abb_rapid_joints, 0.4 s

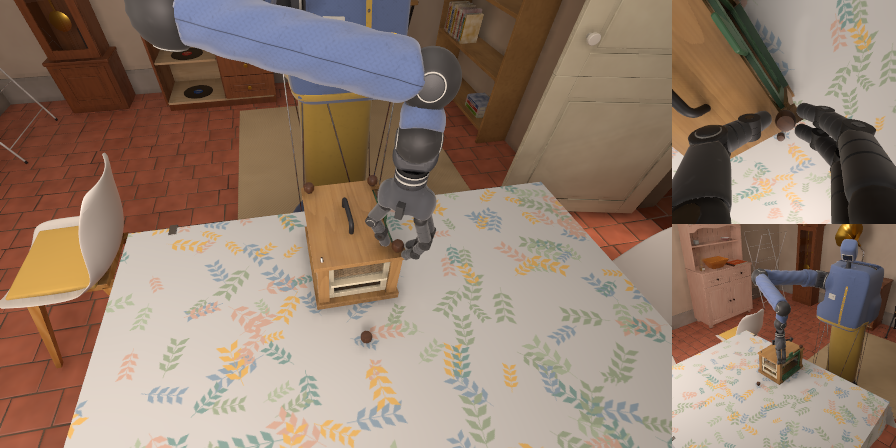R joints 102 20 -103 91 -81 10 106, 825 -13 199, 0 0 -100, 57 82 0, 32, tips 0 -28 176, 15 26 178, -15 26 178. Torso joints 669. Base. Camera 1288 -224 785, -67 11 -73, 16 99 0
MoveAbsJ [102.4,19.6,-103.0,91.3,-80.8,10.4,106.1], vmax, fine, tool0;
g_MoveTo 31.7;
Set_thumb [0.0,-28.1,176.2];
Set_index [15.2,25.9,178.2];
Set_middle [-15.2,26.2,177.6];
Set_torso [669.3];
Set_base [0.0,0.0,0.0];

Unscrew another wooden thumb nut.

MoveAbsJ [103.0,19.5,-104.1,91.7,-79.7,11.0,142.2], vmax, fine, tool0;
g_MoveTo 13.4;
Set_thumb [0.0,-18.0,176.2];
Set_index [15.2,15.3,178.2];
Set_middle [-15.2,16.2,177.6];
Set_base [0.0,0.1,0.0];
